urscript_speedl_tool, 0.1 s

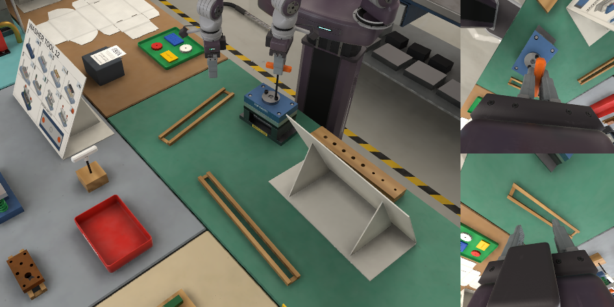R -58 942 1248, 0 100 0, 10 0 -99, 60. L 153 865 1144, 0 100 0, -33 0 -94, 15. Base. Camera 1974, 0 74 67, 100 0 0

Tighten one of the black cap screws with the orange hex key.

speedl(in_tool([0.000, 0.000, 0.000, 0.00, 0.00, 0.00]), a=5) # right
rq_move(91) # right
speedl(in_tool([-0.005, -0.003, -0.001, -0.05, 0.00, -1.93]), a=5) # left
rq_move(254) # left
set_base([0.000, 0.000, 0.00])
